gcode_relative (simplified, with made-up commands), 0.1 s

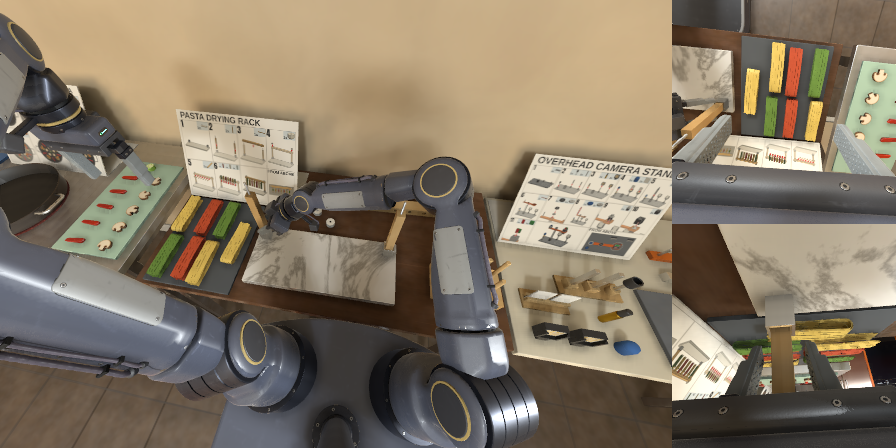R 429 297 95, 1 70 -71, -100 0 -1, 44. L 329 502 373, 0 0 -100, 0 100 0, 110. Base. Camera 43 13 731, 55 9 -83, 16 -99 0

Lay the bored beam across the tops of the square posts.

T1 G91 G1 X0.0 Y-9.0 Z8.6 A0.0 B0.0 C0.0 S54.2
